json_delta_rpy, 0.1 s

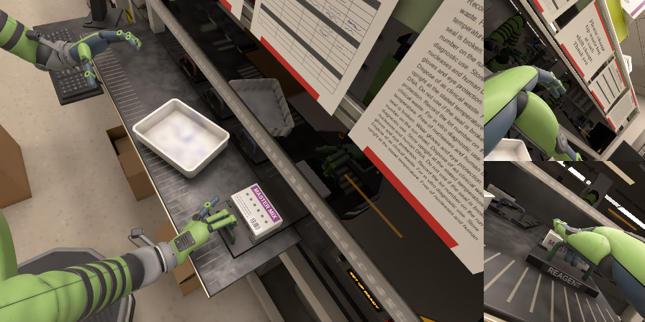R 665 -258 1003, 62 0 -79, 79 0 62, 0, tips 73 112 91, 23 80 122, 4 84 130. L 596 151 1274, 20 -98 6, -91 -21 -37, 118, tips 15 27 141, 23 -110 144, 6 -110 144. Camera 525 -479 1725, 36 45 -82, 85 -52 10

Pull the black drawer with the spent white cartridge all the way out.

{"right": {"position": {"x": -11.6, "y": -0.1, "z": -0.2}, "rotation": {"roll": -0.1, "pitch": 0.3, "yaw": 0.0}}, "left": {"position": {"x": 6.2, "y": -19.9, "z": -8.0}, "rotation": {"roll": 3.6, "pitch": 1.5, "yaw": 0.4}}}
